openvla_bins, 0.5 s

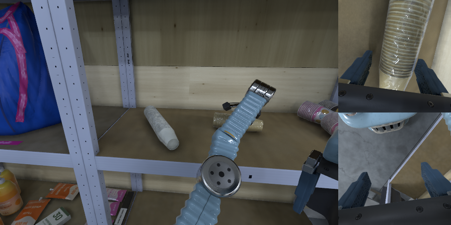R 235 152 223, 0 93 36, -62 -28 73, 94. L 316 41 761, 7 48 88, 25 -86 45, 80. Camera 368, 0 -93 -36

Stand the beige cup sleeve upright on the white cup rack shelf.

128 128 128 128 128 128 255 128 128 129 126 137 123 217
